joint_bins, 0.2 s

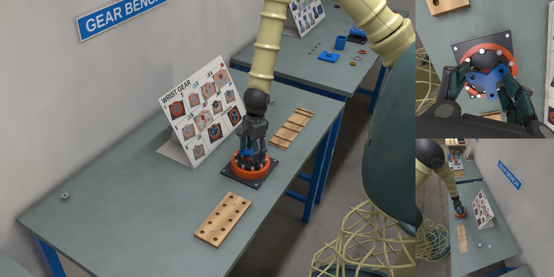R joints 134 11 19 129 -71 -22 37, 543 -130 90, 0 0 -100, 63 -78 0, 72. Torso joints 736. Base. Camera 456 971 1019, 18 -76 -62, -98 -22 -1

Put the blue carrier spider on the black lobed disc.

127 127 128 128 128 129 128 148 128 128 128 128
